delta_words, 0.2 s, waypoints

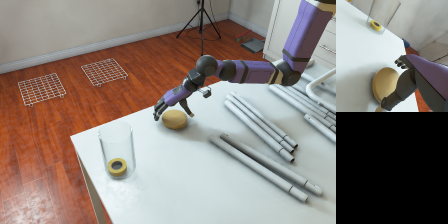R 26 714 839, -1 100 0, -98 -1 -18, 93, tips 15 -23 116, 21 115 112, 4 116 116, -13 116 113, -28 111 91. Camera 1529, 0 63 77, 100 0 0

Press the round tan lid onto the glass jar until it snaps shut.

R left 1 down 11 tipaway 0t500501500i500498502m500500500r500499501l500500500
